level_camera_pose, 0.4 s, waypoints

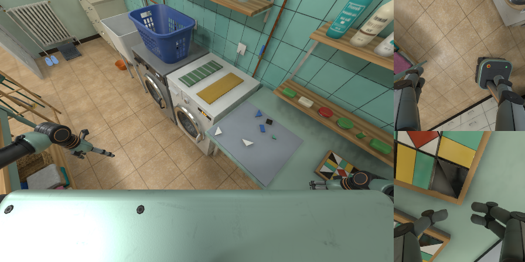R 643 755 80, -3 100 1, -98 -3 20, 38, tips 0 -28 130, 12 27 131, -12 27 131. L -511 643 227, 0 100 0, 100 0 0, 126, tips 0 75 145, 12 -74 147, -12 -74 147. Base. Camera 801, 0 87 50, 100 0 0
R661689270497600501402497520038t500500500i500500500m500500500 L372661307500600500600500500126t500500500i500500500m500500500 B500500500

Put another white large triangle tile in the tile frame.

R636689298498600501404498472038m500499500
